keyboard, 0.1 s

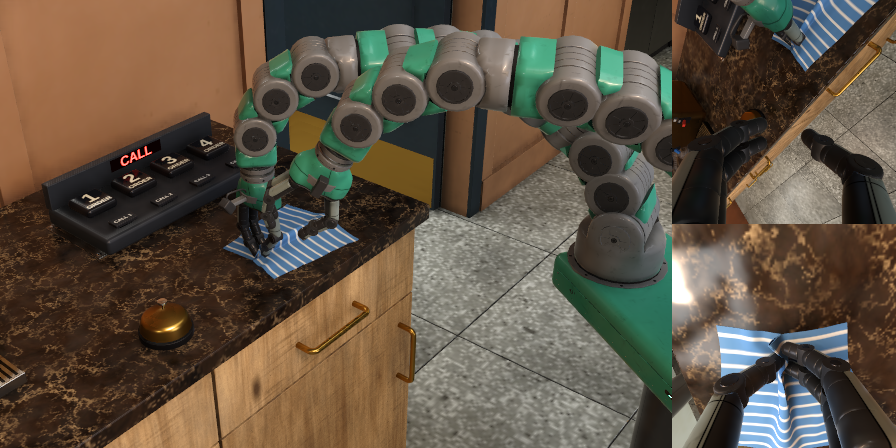R -146 889 1356, 0 100 0, -74 0 68, 0, tips 0 -7 147, 12 5 148, -12 6 148. L -81 724 1169, -47 87 18, 88 48 -4, 37, tips 0 28 146, 12 -26 146, -12 -26 146. Camera 907, -1 53 85, 100 1 0

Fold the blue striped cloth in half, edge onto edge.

R> thumb 0 3 -2 index 0 -3 -1 middle 0 -3 -1 L> a14 f6 w1 e4 j1 x1
